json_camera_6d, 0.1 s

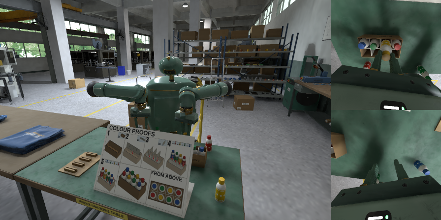R -141 102 1021, 1 95 31, -100 3 -6, 45. L 108 128 922, 1 95 31, -86 -15 49, 22. Base. Camera 1432, -1 -95 -31
{"right": {"position": [-0.141, 0.102, 1.021], "rotation": [0.062, 0.313, -0.948, -0.998, 0.029, -0.055], "gripper": 0.045}, "left": {"position": [0.108, 0.128, 0.922], "rotation": [-0.517, 0.271, -0.812, -0.856, -0.153, 0.494], "gripper": 0.022}, "base": [0.000, 0.000, 0.000]}

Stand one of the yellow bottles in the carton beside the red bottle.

{"right": {"position": [-0.141, 0.102, 1.021], "rotation": [0.062, 0.313, -0.948, -0.998, 0.029, -0.055], "gripper": 0.045}, "left": {"position": [0.107, 0.130, 0.923], "rotation": [-0.517, 0.271, -0.812, -0.856, -0.153, 0.494], "gripper": 0.017}, "base": [0.000, 0.000, 0.000]}
